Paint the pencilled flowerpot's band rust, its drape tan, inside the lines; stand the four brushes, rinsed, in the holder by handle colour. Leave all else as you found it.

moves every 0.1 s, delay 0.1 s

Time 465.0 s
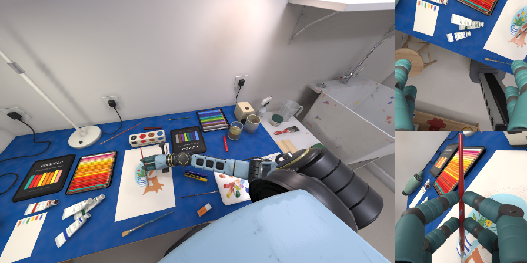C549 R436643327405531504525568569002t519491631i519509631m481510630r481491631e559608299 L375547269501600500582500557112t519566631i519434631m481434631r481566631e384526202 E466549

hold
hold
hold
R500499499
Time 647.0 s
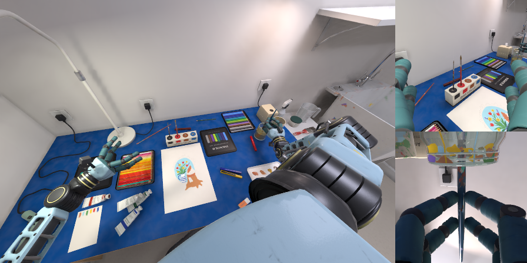C549 R610639391502499600400500502005t519490632i519511631m481511631r481490631e601568306 L430611323555500583583500445112t519566631i519434631m481434631r481566631e401601200 E466549

R500473498
R500473498
R500473498
R499474499
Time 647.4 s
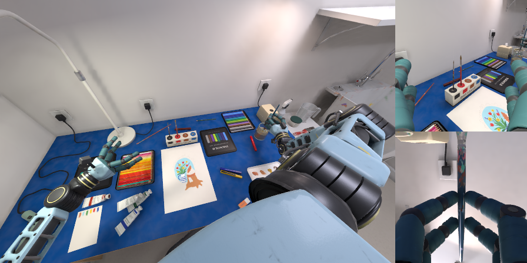C549 R610630391502499600400500502005t519490632i519511631m481511631r481490631e602558306 L430611323555500583583500445112t519566631i519434631m481434631r481566631e401601200 E466549

R499476499
R500480499
R500483499
R500488499
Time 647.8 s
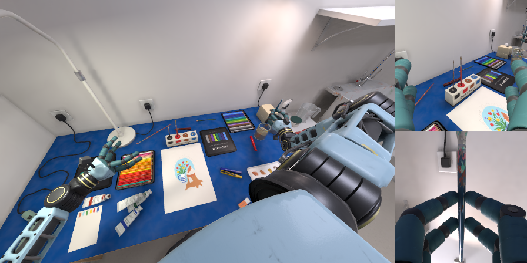C549 R610623391502499600400500502005t519490632i519511631m481511631r481490631e603552307 L430611323555500583583500445112t519566631i519434631m481434631r481566631e401601200 E466549

R500491499
hold
hold
hold
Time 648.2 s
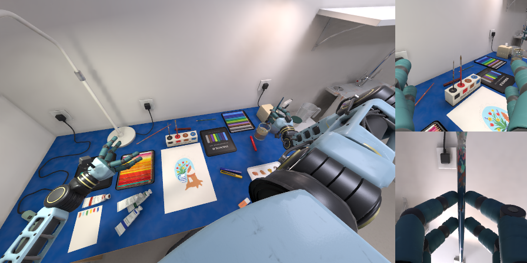C549 R610620391502499600400500502005t519490632i519511631m481511631r481490631e603550307 L430611323555500583583500445112t519566631i519434631m481434631r481566631e401601200 E466549

hold
R499499499500500499500
R499498500500500498500
R498498499500500496500
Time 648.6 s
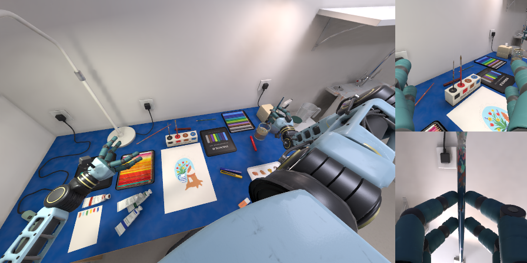C549 R610620391502499600400500502005t519490632i519511631m481511631r481490631e603550307 L430611323555500583583500445112t519566631i519434631m481434631r481566631e401601200 E466549

R498498499500500494500
R497499498500500492500
R497499498500500491500
R497499497500500490500
